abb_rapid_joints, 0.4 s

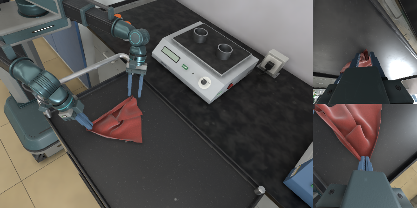R joints -15 111 111 13 -70 -33, 722 56 877, 28 29 -91, 71 -70 0, 2. L joints 19 89 118 25 -78 113, 704 288 883, 32 -32 -89, 72 69 1, 32. Torso joints 607. Camera 1148 -79 1580, -39 46 -79, 66 74 11
T_ROB_R: MoveAbsJ [-14.5,111.2,111.3,13.1,-69.6,-33.2], vmax, fine, tool0;
T_ROB_R: g_MoveTo 1.7;
T_ROB_L: MoveAbsJ [18.7,89.0,118.3,24.5,-78.3,112.6], vmax, fine, tool0;
T_ROB_L: g_MoveTo 32.0;
Set_torso [606.5];

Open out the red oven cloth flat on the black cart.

T_ROB_R: g_MoveTo 0.0;
T_ROB_L: MoveAbsJ [23.2,80.2,109.2,37.4,-76.5,95.9], vmax, fine, tool0;
